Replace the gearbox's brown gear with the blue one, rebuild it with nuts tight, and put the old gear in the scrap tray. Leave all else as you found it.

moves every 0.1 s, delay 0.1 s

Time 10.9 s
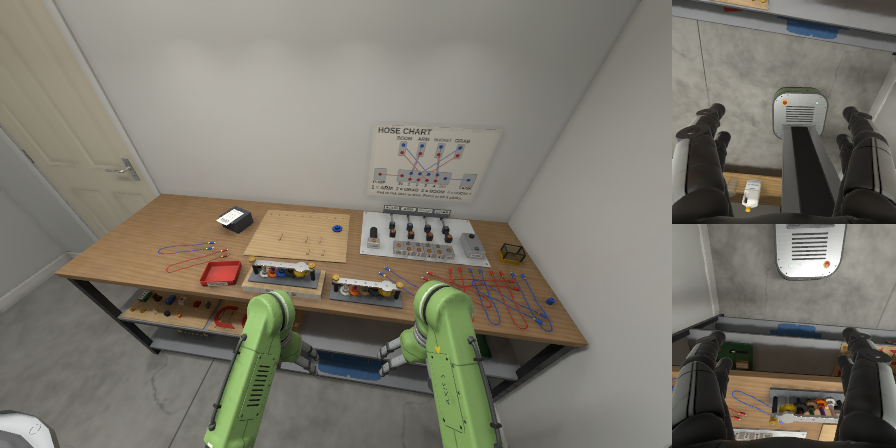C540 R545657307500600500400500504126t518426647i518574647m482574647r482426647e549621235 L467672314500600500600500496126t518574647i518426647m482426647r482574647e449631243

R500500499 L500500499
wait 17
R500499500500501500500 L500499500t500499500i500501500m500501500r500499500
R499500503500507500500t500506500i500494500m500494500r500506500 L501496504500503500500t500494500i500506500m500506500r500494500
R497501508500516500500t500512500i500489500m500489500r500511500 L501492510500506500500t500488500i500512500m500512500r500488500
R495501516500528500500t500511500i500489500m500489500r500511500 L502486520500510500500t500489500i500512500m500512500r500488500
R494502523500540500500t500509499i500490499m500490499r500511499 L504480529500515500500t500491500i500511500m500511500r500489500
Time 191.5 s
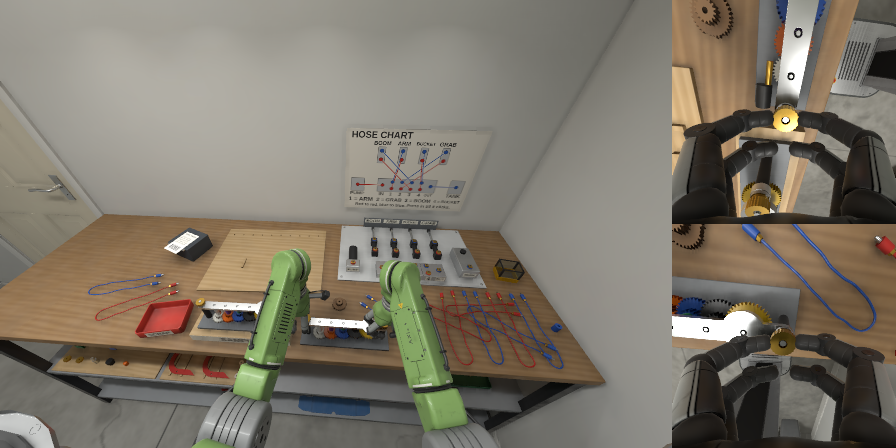C540 R535674336500600501600500494021t518481630i518518630m482513628r482486629e545625260 L472673345500600500494500400020t518519631i518483630m482487629r482513629e456633273

R491500504500558500500t500504498i500493497m500497499r500503499 L504499507501558500500m500503499r500497499
R493499505500558500500m500497499r500503499 L506500506501558500500t500495498i500507497m500503499r500497499
R494499507500558500500t500504498i500492497m500497499r500503499 L507500505500558500500i500508497m500503499r500497499
R496500508500558500500t500505498 L508499503500558500500t500495498
R498499509500558500500t500507497i499490496m500497499r500504499 L509499501501558500500
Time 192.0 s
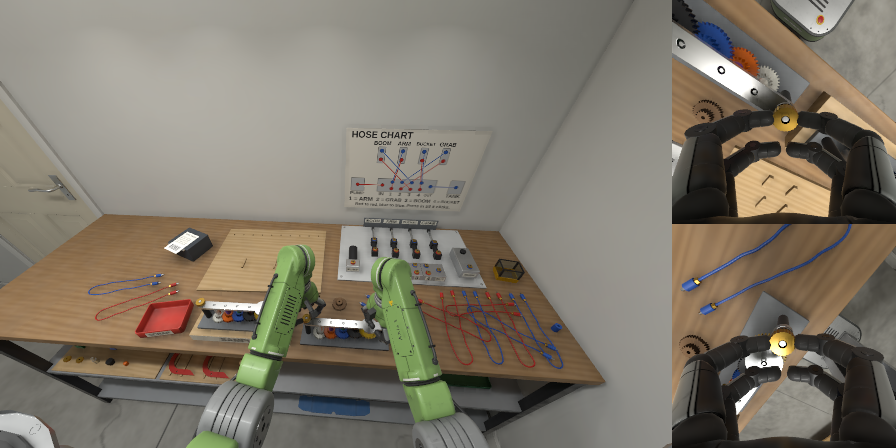C540 R531674339501600500540500408020t518482630i518517630m482510627r482489628e544630265 L475674350500600500408500461019t518519630i518483630m482490628r482510628e457628277

R500499509501557500500 L509500499501557500500t500495497
R502500508501557500500 L508500497500557500500
R505500508500558500500 L508499495500558500500
R506499507500558501500t500505498i499491497m500501501r500499501 L507499494500558500500
R508499505500558500500t500504499i499492498m500502502r500497502 L505500492500558500500
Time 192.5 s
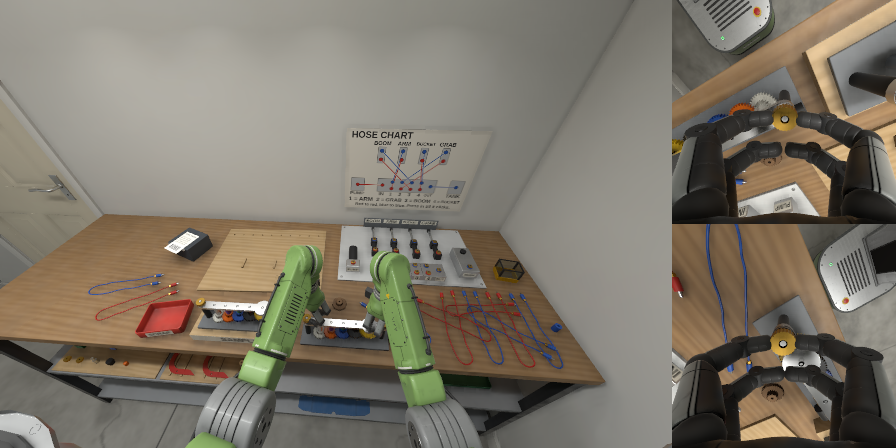C540 R532674344500600500436500423019t518482630i518517630m482508627r482493627e543635271 L480673349500600500423500564019t518518630i518483630m482491627r482509627e459624276

R509500503500557500500t500503499i499494498m500503502r500496502 L504500491500557500500t500496498i500507497m500499500r500501500
R509500501500556500500i499494498m500504502r500496502 L502499491500557500500t500497498
R510500499500557500500t500502499i499495498r500497501 L500499490500557500500t500497499m500498501r500502501
R509500497500558500500i499496498m500503501r500497501 L498500491500558500500m500499500r500501500
R509500495500557500500i499496498 L496500491500558500500t500496498i500509496m500501500r500499500e497501492
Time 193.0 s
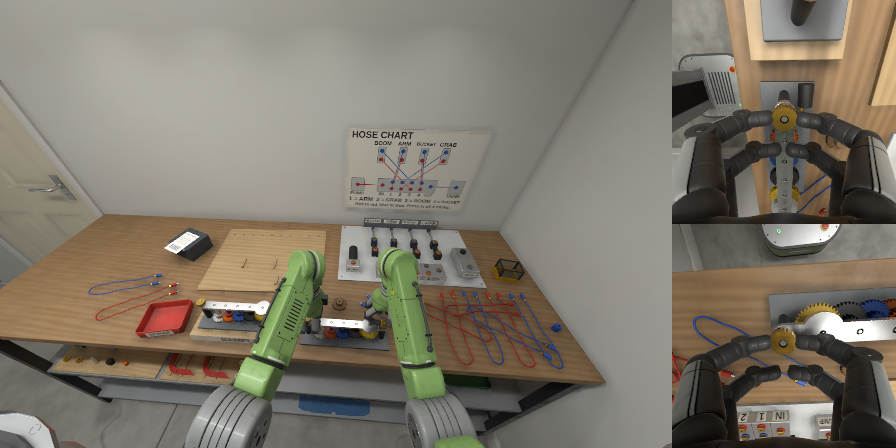C540 R537674345500600500402500522020t518482631i518518631m482511629r482489629e545638274 L481674344500600500521500598019t518518630i518482631m482490627r482510627e458620271

R508500493500557500500t500504498i499493497m500499499r500501499 L494499492501558500500i500509496e497506493
R506500492500558500500t500506498i499490496m500495498r500505498 L493500494500558500500
R504500491500558500500t500506497i499489495m500494497r500506497 L492500495500558501500e497502497
R503500490500557500500t500507497i499489495 L491499497500557500500e497506498
R500500490500557500500t500506497i499490495m500498499r500502499 L491499500500558500500
